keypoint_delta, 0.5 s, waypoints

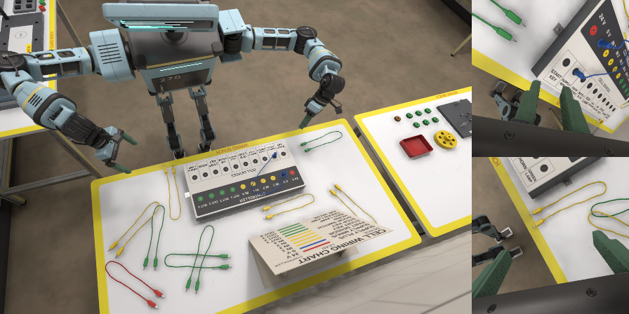R -336 840 430, 47 88 0, 0 0 -100, 110. L 359 884 635, -31 89 -33, -58 -46 -67, 28. Base. Camera 1056, 6 88 46, 100 -7 0

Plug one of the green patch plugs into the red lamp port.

R500502500500500500500500500 L571538504474486503427477528 B500500500
